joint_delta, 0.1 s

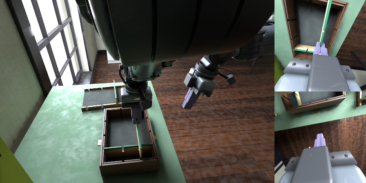R joints -8 22 -65 102 -18 -64 -6, 125 29 148, 0 26 -97, 100 0 0, 0. L joints -46 -4 -5 107 13 -61 -10, 119 211 108, 0 0 -100, 0 -100 0, 4. Torso joints 693. Camera -300 254 518, 82 -9 -57, -11 -99 0

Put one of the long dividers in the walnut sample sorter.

L501500498496502503500496
